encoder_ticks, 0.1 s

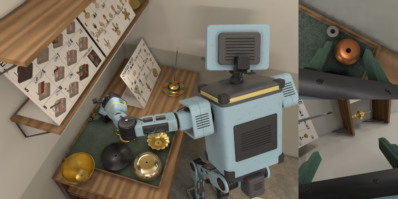R joints 63 26 -33 138 18 -34 -59, 477 -34 341, 62 70 34, -23 -25 94, 110. L joints 84 84 -68 87 47 -67 84, 473 721 33, 23 59 -78, 93 -37 0, 59. Torso joints 365. Base. Camera -591 700 1274, 64 -21 -74, -32 -95 -1
2766,2340,1677,3620,2250,1656,1371,110,3008,3009,1270,3038,2584,1283,3004,59,365,0,0,2048

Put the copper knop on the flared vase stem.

2765,2340,1676,3619,2249,1657,1371,110,3066,3006,1198,3027,2588,1298,3008,59,366,0,0,2048
